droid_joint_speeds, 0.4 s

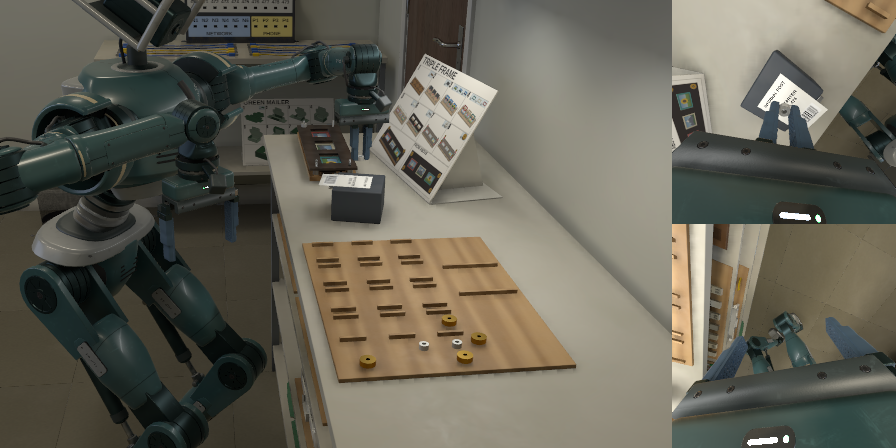R joints 118 72 -100 131 -73 97 -95, 320 -273 939, 0 0 -100, -44 -90 0, 110. L joints 98 63 -81 114 -80 103 1, 401 275 945, 0 0 -100, -79 -62 0, 15. Torso joints 280. Base. Camera 977 -1362 1513, -33 86 -39, 93 37 3

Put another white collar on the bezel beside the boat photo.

[0.00, 0.00, 0.00, 0.00, 0.00, 0.00, 0.00, 0.00, -0.05, 0.75, 0.11, 0.19, 0.00, 0.09, -0.56, 0.92, 0.000, 0.000, 0.000, 0.000]
